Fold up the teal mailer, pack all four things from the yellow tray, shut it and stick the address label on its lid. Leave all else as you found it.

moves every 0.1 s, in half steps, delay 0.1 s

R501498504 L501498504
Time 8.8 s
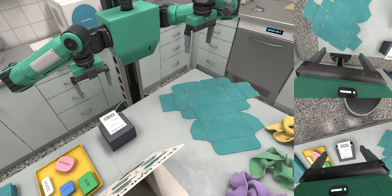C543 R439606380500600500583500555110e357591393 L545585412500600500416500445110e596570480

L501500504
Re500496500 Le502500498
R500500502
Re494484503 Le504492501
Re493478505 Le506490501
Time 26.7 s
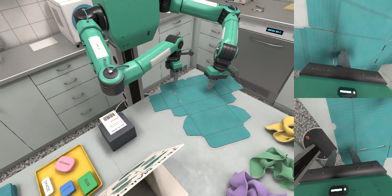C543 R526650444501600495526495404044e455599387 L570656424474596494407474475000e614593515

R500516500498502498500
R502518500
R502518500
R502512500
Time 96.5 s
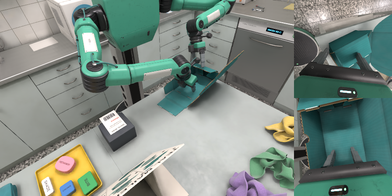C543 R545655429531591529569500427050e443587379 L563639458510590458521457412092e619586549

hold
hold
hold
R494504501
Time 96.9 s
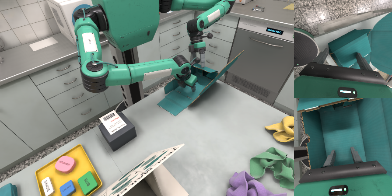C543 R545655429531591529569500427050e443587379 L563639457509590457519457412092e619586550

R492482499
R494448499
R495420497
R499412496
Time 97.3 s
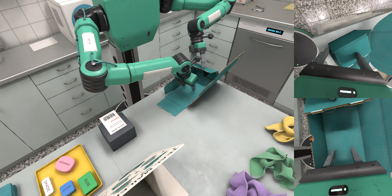C543 R545650428530591529569501427051e443585378 L563639456509590457519456412092e619586550

R505414491498500500500
R508414487e508448499
R509414482498500502500
R511416478
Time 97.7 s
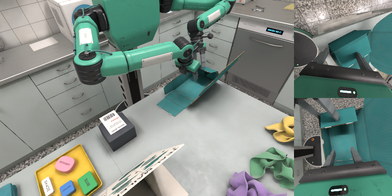C543 R546631426530591528569500427051e443574377 L563639457509590457519456412092e619586550

R512418476
R516418475
R521420476
R526420474498500500500
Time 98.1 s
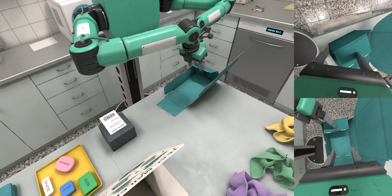C543 R549613421529592528569500427051e444565378 L563639457509590457519456412092e619586550

R531424469
R539432463498500502500
R546444458
R555468453
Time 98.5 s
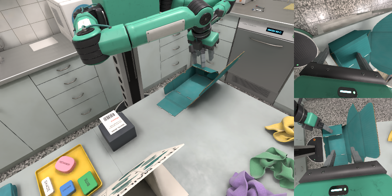C543 R556597414528592527569500427051e451557380 L563639457509590457519456412092e619586550

R561490448498500500500
R564502447
R561512450498500500500
R539538463
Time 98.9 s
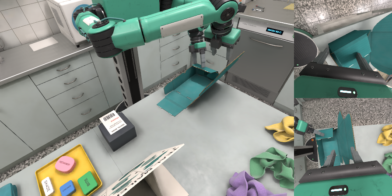C543 R570593403527593527569501428051e463556386 L563639457509590457519456412092e619586550

R517564479
R505564491
R498550498
R496526503
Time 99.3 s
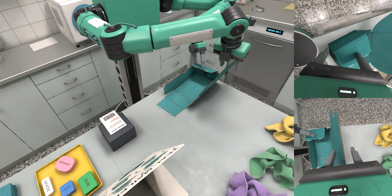C543 R576604397526593526569501428051e468561389 L563639457509590457519456412092e619586550

hold
R498498500498500500500
hold
R496498501
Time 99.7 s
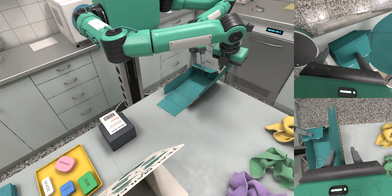C543 R576608398526593526569500428051e468563388 L563639457509590457519456412092e619586550

hold
hold
R491494506
R486490512
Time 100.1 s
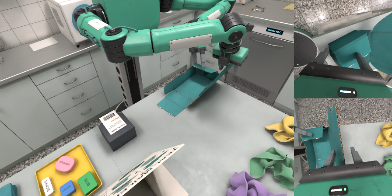C543 R576608398526593525569500428051e468563388 L563639457509590457519456412092e619586550

R479486520502502498500
R474484524
R472484525e478488489
R474484526
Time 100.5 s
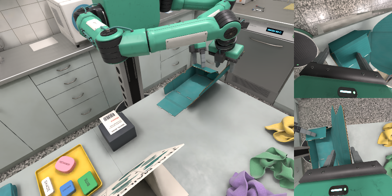C543 R572605401527593526568500427051e464562386 L563639457509590457519456412092e619586550

R474482526
R472482527
R470484527
R470486529
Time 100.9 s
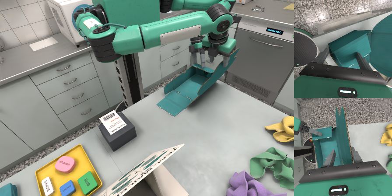C543 R567602407528593526568500427051e459559384 L563639457509590457519456412092e619586550

R472486529
R472488527
R470492529
R470494527
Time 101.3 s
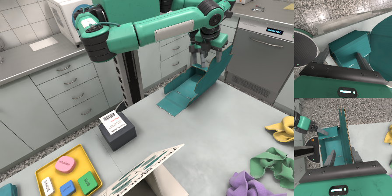C543 R562599413527593526568500427051e455557382 L563639457509590457519456412092e619586550

R475494520
R482494515
R489496508
hold
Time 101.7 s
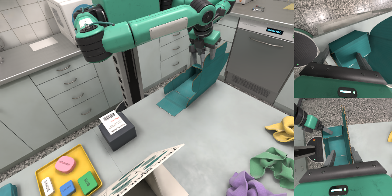C543 R557599417528593526568500427051e452557381 L563639457509590457519456412092e619586550

hold
R493498505 L496500501502500500503
R488498512 L496502501506500501497
R481498519 L496506499511500502500
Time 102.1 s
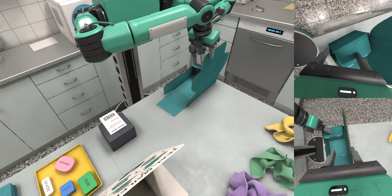C543 R556599418527593526569500427051e451557381 L563639457509590457519457412094e619586550

R477498524 L496506499512500502500
R479498520 L496506499515500504500
R484498513 L498508500515500504497
R491498508 L500508500514500502500
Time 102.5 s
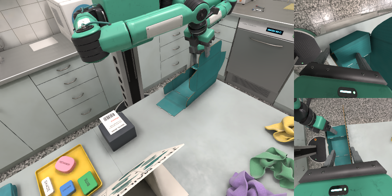C543 R553598422527593526568500427051e449556380 L562640456507594466520465408089e619586546

L498506502514500502500
L500506502517500503500e500492476
L500506502517500503500
L500504502512500502500
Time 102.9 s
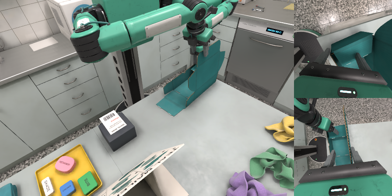C543 R552598423527593526569500427051e449556380 L563642457504597476520476405086e619585541

L498504502509500503503
hold
L498502500502500500495
hold
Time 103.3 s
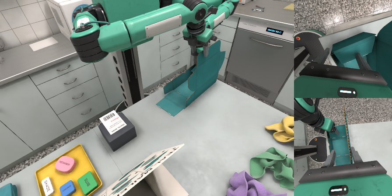C543 R552598423527593526569500427051e449556380 L563642457503598482520482404089e619585539

hold
hold
hold
L499502504500504500507
R496498501 L499502508500508500500
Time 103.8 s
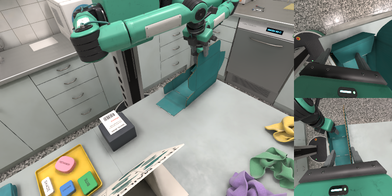C543 R552598423527593526569500427051e449556380 L563642457503598482520482404084e619585539

L502502510500512498500
L503502508498514498500
L507502505498520498500
L509502505498526498495
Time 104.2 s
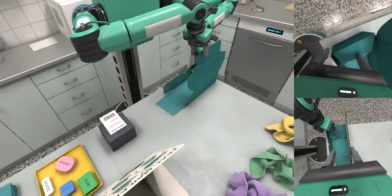C543 R552598423527593526569500427051e448556380 L564643458502598481512480403091e619584542

L509502503496530499500
L508502501495530497489
L508502497495530497500
L507502493496528499493
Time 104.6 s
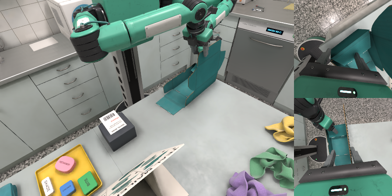C543 R552598423527593526569500427051e448556380 L566643458499597477491477403079e619583547

L507502491496528499500
L507502493493530497493
L505502493494530499500
L505502493494528499493
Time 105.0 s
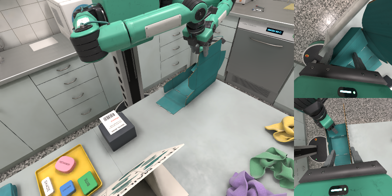C543 R552598423527593526569500427051e448556380 L568643456495596474470473408065e619583550

L505500491494528499500
L503500491494530499494
L501500492494530501500
L501500494494528501495
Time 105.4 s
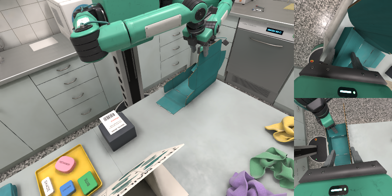C543 R552598423527593526569500427051e448556380 L569643455489595471451469419052e619582552

L501500494492528501500
L501500494492528501497
L499500496496524501500
L499498496496516501500
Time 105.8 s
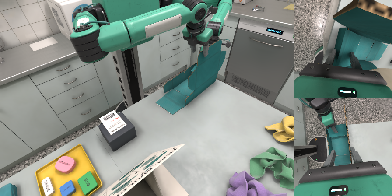C543 R552598423527593526569500427051e448556380 L570643453481593469435465433046e619582554

L497498496498508500500
hold
hold
L498500500
